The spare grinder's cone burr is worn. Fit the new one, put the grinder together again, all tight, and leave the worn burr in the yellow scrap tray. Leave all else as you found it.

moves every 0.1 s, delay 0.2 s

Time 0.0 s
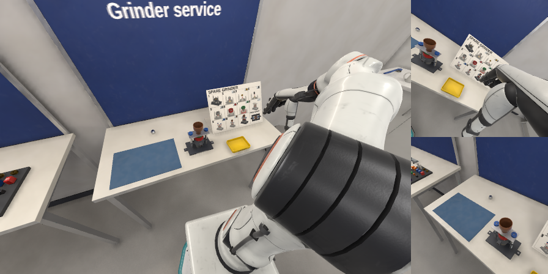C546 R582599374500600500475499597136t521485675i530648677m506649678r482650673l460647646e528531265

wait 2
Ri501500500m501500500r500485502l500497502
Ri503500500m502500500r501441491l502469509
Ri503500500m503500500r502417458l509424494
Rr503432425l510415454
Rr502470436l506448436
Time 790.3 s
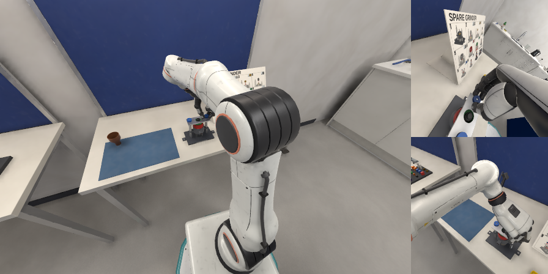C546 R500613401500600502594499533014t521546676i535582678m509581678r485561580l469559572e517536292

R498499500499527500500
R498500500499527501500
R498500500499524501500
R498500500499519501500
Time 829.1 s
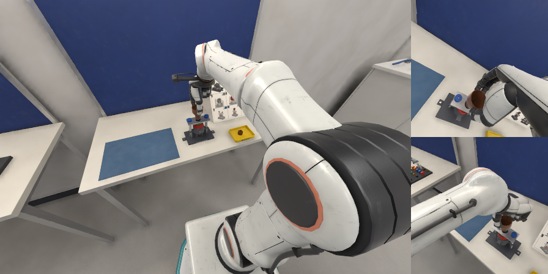C546 R489598396499600500475499597049t521529676i534599678m509600678r486560580l469559572e530532266

R501500501
R501502501
R501502500
R501503499
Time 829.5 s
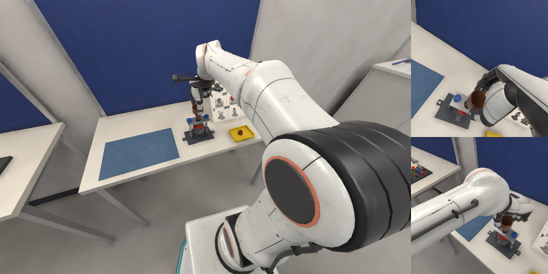C546 R489599397499600500475499597049t521529676i534599678m509600678r486560580l469559572e530532266

hold
R500502499
hold
R500501500
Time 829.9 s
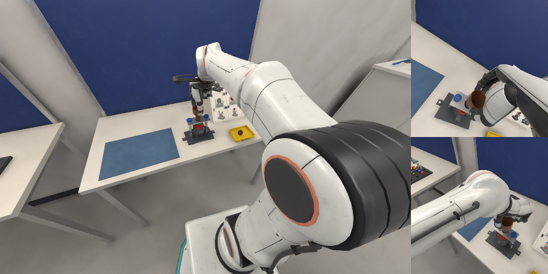C546 R489600397499600500475499597049t521529676i534599678m509600678r486560580l469559572e530532266

hold
hold
R501499499t503516498i499492499
hold
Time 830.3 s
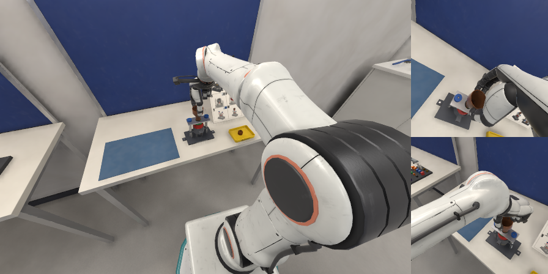C546 R489601397499600500475499597049t521529676i534599678m509600678r486560580l469559572e530532267

hold
hold
R501500500
R501501500
hold
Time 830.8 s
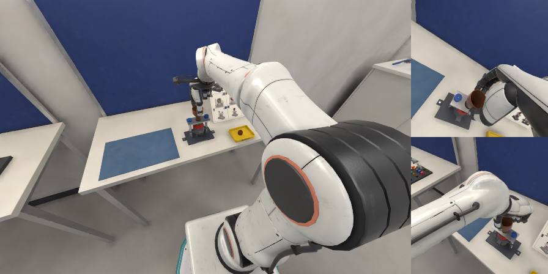C546 R489601397499600500475499597049t523529677i534600678m509600678r486560580l469559572e530532266

R501501499
R501501499t500515497
R501502499
hold
